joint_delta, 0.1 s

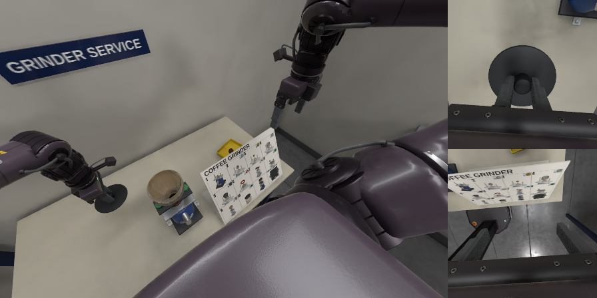R joints 28 140 -16 126 -77 47 111, 283 -427 464, 0 0 -100, 0 -100 0, 110. L joints 100 25 -117 79 -69 13 -126, 555 156 204, 0 1 -100, -100 -1 0, 26. Torso joints 805. Base. Camera 115 -49 751, 50 -39 -77, -62 -79 0

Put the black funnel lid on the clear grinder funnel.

R501499498501501498501500 L565491515567465535564474 T501 B500500500
